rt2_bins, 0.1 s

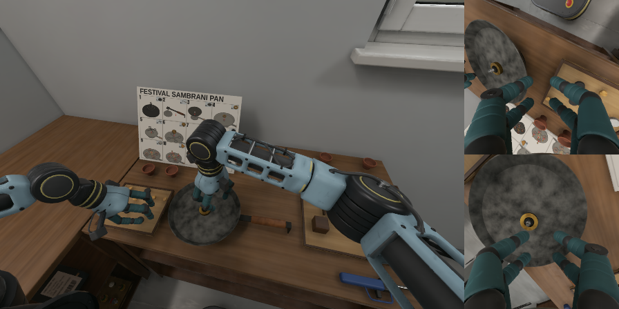R 402 130 120, 1 0 -100, 86 -51 0, 33, tips 19 -25 130, 19 25 131, -19 25 131, -19 -25 131. L 324 314 106, 26 -38 -89, -31 84 -45, 23, tips 19 19 131, 19 -20 131, -19 -19 131, -19 20 131. Base. Head 12 45. Camera 132 21 586, 69 15 -71, 21 -98 0

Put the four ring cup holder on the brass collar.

0 133 111 128 127 129 126 178 128 128 128 128 128 128 128 128 128 128 128 128 128 128 128 128 128 128 202 128 128 128 128 128 128 128 128 128 128 128 128 128 128 128 128 128
